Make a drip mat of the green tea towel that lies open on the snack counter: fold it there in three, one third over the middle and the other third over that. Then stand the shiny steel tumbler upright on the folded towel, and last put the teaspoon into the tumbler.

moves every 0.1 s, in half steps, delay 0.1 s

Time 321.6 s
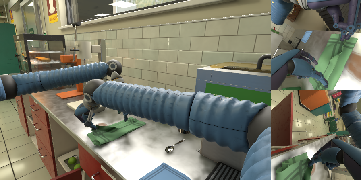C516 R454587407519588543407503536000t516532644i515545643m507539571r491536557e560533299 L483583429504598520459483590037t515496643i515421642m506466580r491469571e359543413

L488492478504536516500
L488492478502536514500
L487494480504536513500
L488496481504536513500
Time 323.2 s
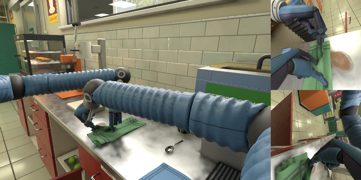C516 R454587407519588543407503536000t516532644i515545643m507539571r491536557e560533300 L476592427497597524511477597037t515496643i515421642m506466580r491469571e366544415

L501496516
L500496508
hold
hold
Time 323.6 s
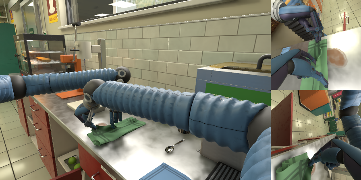C516 R454587407519588543407503536000t516532644i515545643m507539571r491536557e560533300 L476593430497597524510477597037t515496643i515421642m506466580r491469571e366544415

hold
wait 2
L501496501
L502496509
L504496516
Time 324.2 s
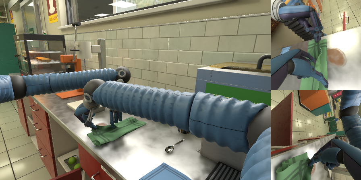C516 R454587407519588543407503536000t516532644i515545643m507539571r491536557e560533299 L476593431497597524510476597037t515496643i515421642m506466580r491469571e367544415

L503498519
L508498520
L511496517
L515496516
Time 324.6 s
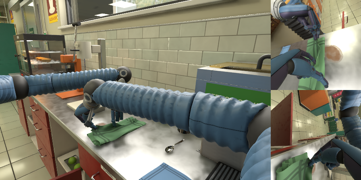C516 R454587407519588543407503536000t516532644i515545643m507539571r491536557e560533299 L478593436497597524511477597037t515496643i515421642m506466580r491469571e369545415

L516496515
L516496515
L516494515
L514494512
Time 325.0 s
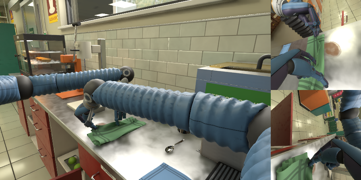C516 R454587407519588543407503536000t516532644i515545643m507539571r491536557e560533300 L481593440497597524511477597037t515496643i515421642m506466580r491469571e374545416

L510496508
L506496503
hold
hold
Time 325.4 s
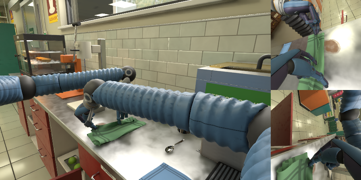C516 R454587407519588543407503536000t516532644i515545643m507539571r491536557e560533300 L483593441497597524510477597037t515496643i515421642m506466580r491469571e375545416

hold
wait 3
L504496502
L508496506
L514496509
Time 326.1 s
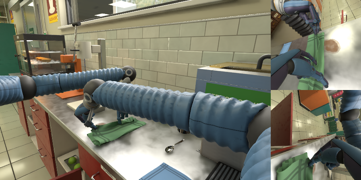C516 R454587407519588543407503536000t516532644i515545643m507539571r491536557e560533300 L483593442497597524510476597037t515496643i515421642m506466580r491469571e377545416

L518496511
L519496512
L519496512
L519496512
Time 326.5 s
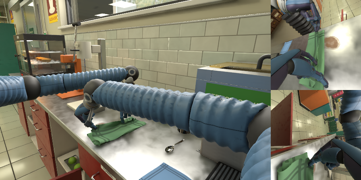C516 R454587407519588543407503536000t516532644i515545643m507539571r491536557e560533300 L487593446497597524511477597037t515496643i515421642m506466580r491469571e381546416

L519496512e525496501
L518496514
L519494512
L519496512
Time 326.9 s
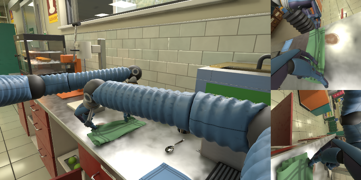C516 R454587407519588543407503536000t516532644i515545643m507539571r491536557e560533300 L491593449497597524511477597037t515496643i515421642m506466580r491469571e386545417

L519496512
L518496514
L519496512
L515496511
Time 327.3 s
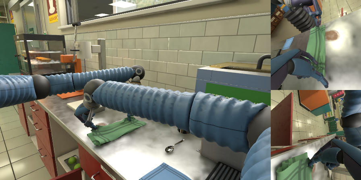C516 R454587407519588543407503536000t516532644i515545643m507539571r491536557e560533300 L495593452497597524510477597037t515496643i515421642m506466580r491469571e392545417

L511496506
hold
L501494499
hold
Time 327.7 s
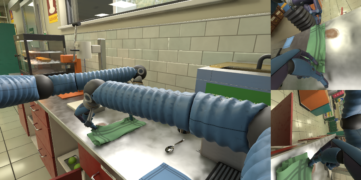C516 R454587407519588543407503536000t516532644i515545643m507539571r491536557e560533300 L497593454497597524510477597037t515496643i515421642m506466580r491469571e394544417

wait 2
L502496496
hold
L500496497
R500498497500498500500 L500496503
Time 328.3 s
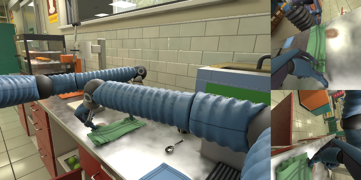C516 R454587407519588543407503536000t516532644i515545643m507539571r491536557e560533300 L497593454497597524511476597037t515496643i515421642m506466580r491469571e394544417

R500502497497496500500 L500496508
R500504500496492501500 L501494513
R500506503496490501500 L501494516
R501508501496488501500 L501496518
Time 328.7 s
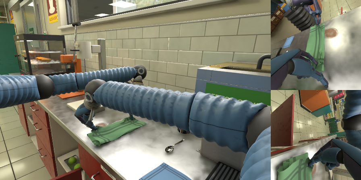C516 R454589407517589542405503532000t516532644i515545643m507539571r491536557e560533300 L497593456497597524511477597037t515496643i515421642m506466580r491469571e395544417

R500508500496488501500 L501496518
R500508500494488503500 L501494518
R499508501494488503500 L501494518
R499508501496488501500 L499494520
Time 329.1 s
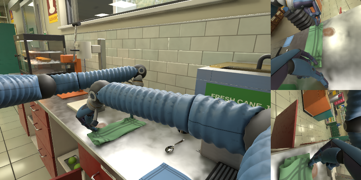C516 R454591408512591539403503524000t516532644i515545643m507539571r491536557e559536300 L497593461497597524510477597037t515496643i515421642m506466580r491469571e398543417

R500508500496488501500 L498494518
R500506500496490501500 L499494514
R500504500496492501500 L499496511
hold
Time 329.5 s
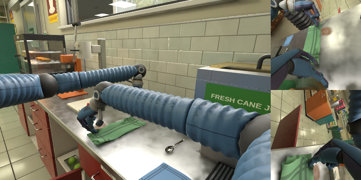C516 R453594409509592537401503516000t516532644i515545643m507539571r491536557e558538301 L497593465497597524510477597037t515496643i515421642m506466580r491469571e400543417

hold
hold
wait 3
R501494499t503542491i508464476m500500498 L500494497t499502500i500498501
R500492497t501530496i505476484m500498500r500499503 L500490497t499505499i500495500
